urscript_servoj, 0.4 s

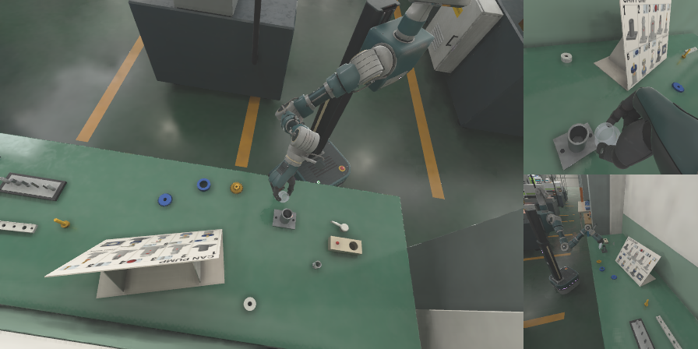R joints -23 41 64 113 27 -93 62, 274 -649 940, 35 -1 -94, -3 -100 0, 17, tips 14 23 124, 15 64 125, 7 45 62, -10 43 56, -22 42 51. Torso joints 660. Base. Camera 493 -955 1753, -36 31 -88, 53 84 8
servoj([-0.4094, 0.7204, 1.1227, 1.9698, 0.4709, -1.6169, 1.0807])
rq_move(211)
set_thumb([0.014, 0.023, 0.124])
set_index([0.015, 0.064, 0.125])
set_middle([0.007, 0.045, 0.062])
set_ring([-0.010, 0.043, 0.056])
set_little([-0.022, 0.042, 0.051])
set_torso([0.660])
set_base([0.000, 0.000, 0.0000])

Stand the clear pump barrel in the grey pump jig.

servoj([-0.2969, 0.6185, 1.1411, 2.0312, 0.4138, -1.5044, 1.2166])
rq_move(251)
set_thumb([0.015, 0.035, 0.122])
set_index([0.017, 0.051, 0.122])
set_middle([0.007, 0.045, 0.063])
set_little([-0.021, 0.041, 0.051])
set_base([0.000, 0.000, 0.0001])
